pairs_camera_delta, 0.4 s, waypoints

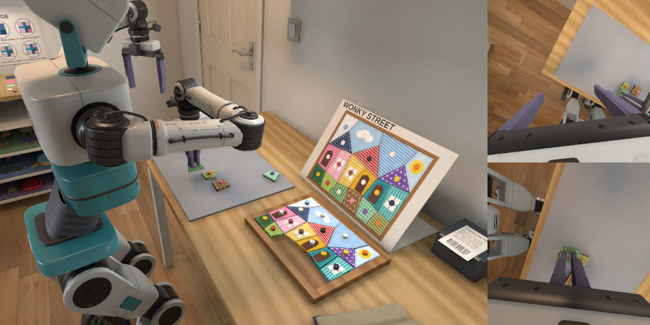R -171 -1 1159, 0 86 52, 74 -35 58, 12. L -355 -279 1247, 0 85 52, 92 21 -34, 128. Base. Camera 1451, 0 -86 -52

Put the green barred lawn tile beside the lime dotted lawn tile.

R: position x=+85 y=+51 z=-87 rotation rx=-0.2 ry=+21.4 rz=+13.0 grip=-12 | L: position x=+0 y=+0 z=+0 rotation rx=+0.1 ry=+0.0 rz=+0.0 | base forward=+0 left=+0 turn_left=+0.0
